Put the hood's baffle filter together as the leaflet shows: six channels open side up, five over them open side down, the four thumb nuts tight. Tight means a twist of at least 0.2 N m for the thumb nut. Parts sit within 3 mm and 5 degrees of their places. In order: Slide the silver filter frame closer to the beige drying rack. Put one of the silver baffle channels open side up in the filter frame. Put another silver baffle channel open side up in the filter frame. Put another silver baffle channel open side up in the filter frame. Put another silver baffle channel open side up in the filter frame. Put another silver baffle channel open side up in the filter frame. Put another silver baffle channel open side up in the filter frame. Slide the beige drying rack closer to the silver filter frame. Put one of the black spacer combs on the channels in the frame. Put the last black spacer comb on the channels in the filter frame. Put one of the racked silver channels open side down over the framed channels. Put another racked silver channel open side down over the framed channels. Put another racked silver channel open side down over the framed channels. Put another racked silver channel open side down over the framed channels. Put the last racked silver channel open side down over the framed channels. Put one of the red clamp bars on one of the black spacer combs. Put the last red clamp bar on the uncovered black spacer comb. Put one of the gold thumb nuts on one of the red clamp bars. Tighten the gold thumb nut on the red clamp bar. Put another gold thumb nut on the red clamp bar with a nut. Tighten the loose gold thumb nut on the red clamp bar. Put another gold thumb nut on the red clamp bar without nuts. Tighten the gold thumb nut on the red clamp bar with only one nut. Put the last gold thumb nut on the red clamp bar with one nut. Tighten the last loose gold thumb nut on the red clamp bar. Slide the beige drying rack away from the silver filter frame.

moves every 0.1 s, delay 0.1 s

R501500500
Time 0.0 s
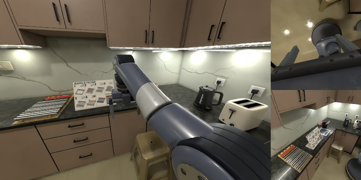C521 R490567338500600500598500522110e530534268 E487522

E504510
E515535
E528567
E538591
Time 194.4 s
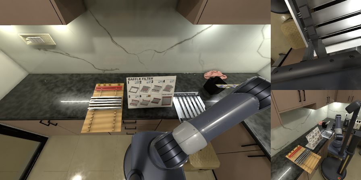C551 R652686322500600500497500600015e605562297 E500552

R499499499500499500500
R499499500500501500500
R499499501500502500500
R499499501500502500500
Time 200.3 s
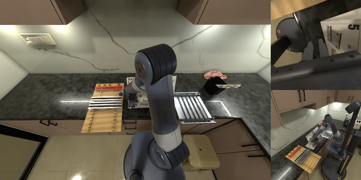C551 R492670343501600500497500600019e514539305 E500552

R445508508
R446510509
R449512507
R453514506
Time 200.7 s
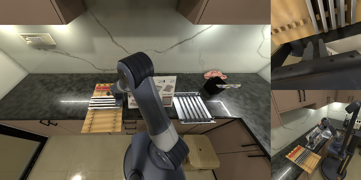C551 R467674346501600500497500600019e500547308 E500552

R466512504
R480509502
R491504501
hold
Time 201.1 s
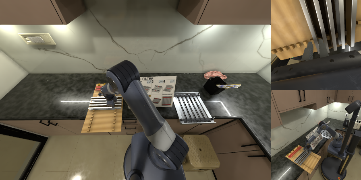C551 R452679348501600500497500600019e490555310 E500552

hold
hold
hold
hold
R503499499
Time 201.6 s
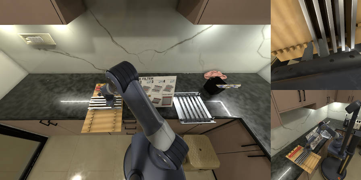C551 R451680348500600500497500600019e490556310 E500552

hold
hold
hold
R501508499
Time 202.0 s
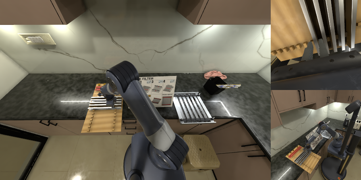C551 R451680348500600500497500600019e490556310 E500552

R501517499
R500518499
R500512499
R501506499
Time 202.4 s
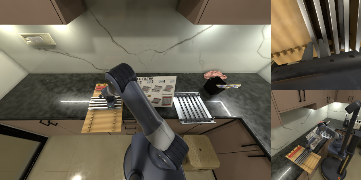C551 R451686348500600500497500600019e488559312 E500552

hold
R501500500
R501499500500500500481
hold
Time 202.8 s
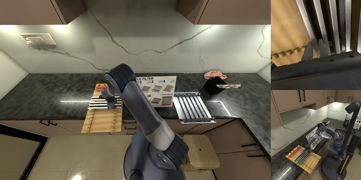C551 R451687348500600500497500600018e487560313 E500552

hold
hold
hold
R501493499
R501486499
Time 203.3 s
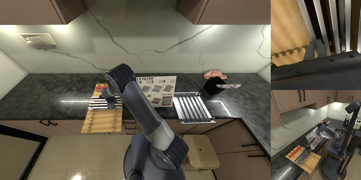C551 R451687348500600500497500600011e487560313 E500552

R500479498
R501476498
R501480498
R501487499
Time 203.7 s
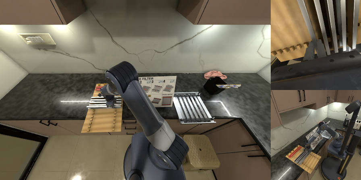C551 R451679348500600500497500600011e490555310 E500552

R500493499
hold
hold
hold
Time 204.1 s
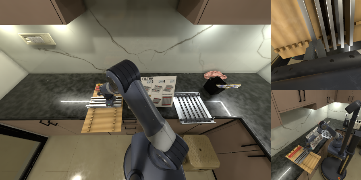C551 R451676347500600500497500600011e491553309 E500552

R510492498501501501500
R520483495502503501500
R530473493503504500500
R538467491503505500500
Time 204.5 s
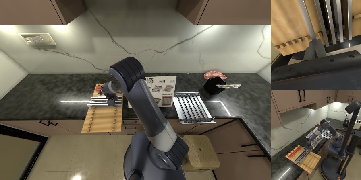C551 R457671346500600502500498600011e495549307 E500552

R541464490503506500500
R542463489503507500500
R541464490503507499500
R542463491504507499500
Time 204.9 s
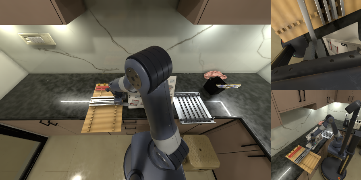C551 R474656342500600507509493599011e509536296 E500552

R543463492504508499500
R545464492504509499500
R544464494504510499500
R543465495504510498500
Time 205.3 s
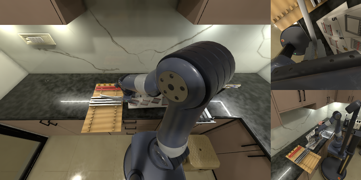C551 R493640339502599513521487597011e526526281 E500552

R545465496505512498500
R547467496505513498500
R549470497505514497500
R550472499505514496500
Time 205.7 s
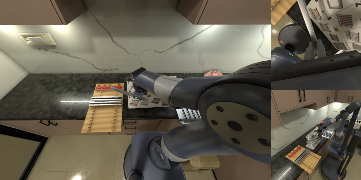C551 R510627337506598519536480591011e539523263 E500552

R551474500505515496500
R553476501506517496500
R556480501506518496500
R558484501505518495500
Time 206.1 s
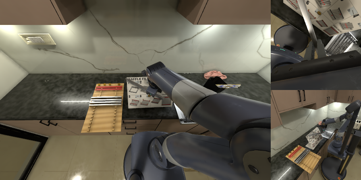C551 R532616337516596524554471579011e543524249 E500552

R559487501505518494500
R558488500505518494500
R558490500504518494500
R557493501504518494500
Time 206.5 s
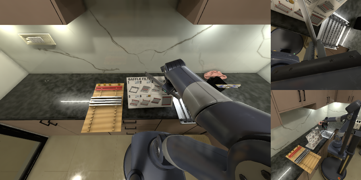C551 R560610337531592525572461557011e539525244 E500552

R559496501504518493500
R559498499504518492500
R558503499503517491500
R558508500503517491500
